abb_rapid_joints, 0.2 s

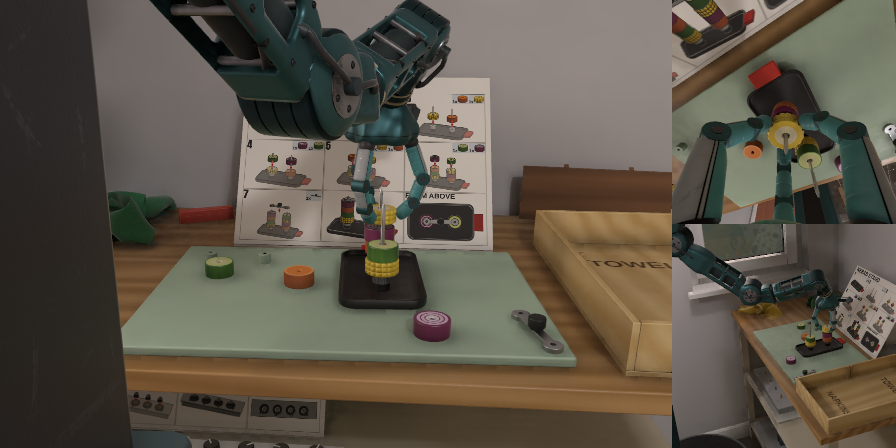R joints 27 45 62 33 -83 126, 611 -204 104, 0 0 -100, -87 -50 0, 37, tips 0 -25 152, 25 15 152, -24 14 152. Torso joints 714. Camera -232 -166 331, 96 3 -28, 3 -100 0
MoveAbsJ [27.0,45.0,61.9,32.8,-83.4,126.2], vmax, fine, tool0;
g_MoveTo 37.5;
Set_thumb [0.0,-25.0,151.5];
Set_index [25.1,14.5,151.9];
Set_middle [-23.5,13.6,152.3];
Set_torso [714.2];

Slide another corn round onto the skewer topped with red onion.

MoveAbsJ [26.9,44.9,61.1,32.9,-82.6,125.7], vmax, fine, tool0;
g_MoveTo 22.7;
Set_thumb [0.0,-18.8,149.4];
Set_index [13.0,10.4,147.5];
Set_middle [-10.6,4.6,146.4];
